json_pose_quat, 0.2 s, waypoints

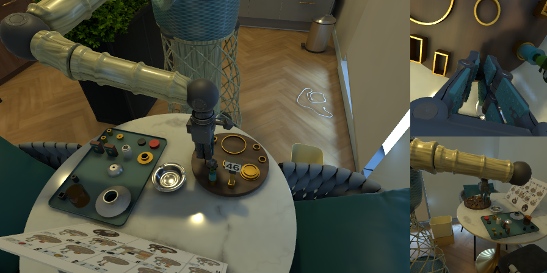R 679 -134 830, 1 1 -100, 88 -48 0, 11. Camera 1169 -229 1431, -68 13 -72, 22 98 -3
{"arm": {"position": [0.679, -0.134, 0.830], "rotation": [0.001, -0.859, -0.512, -0.004], "gripper": 0.011}}

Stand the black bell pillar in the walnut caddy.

{"arm": {"position": [0.679, -0.134, 0.826], "rotation": [-0.002, -0.857, -0.515, 0.001], "gripper": 0.006}}
